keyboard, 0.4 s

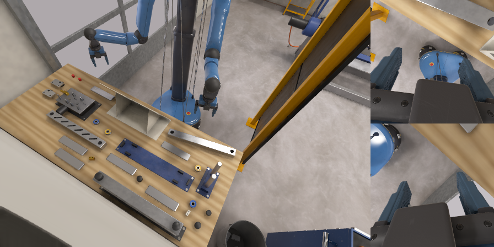R -531 915 1072, 0 100 0, -93 0 -36, 76. L 187 841 625, 0 100 0, -99 0 15, 94. Base. Camera 1884, 7 84 54, 100 -9 0

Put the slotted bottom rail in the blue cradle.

B 20 -89 8.7
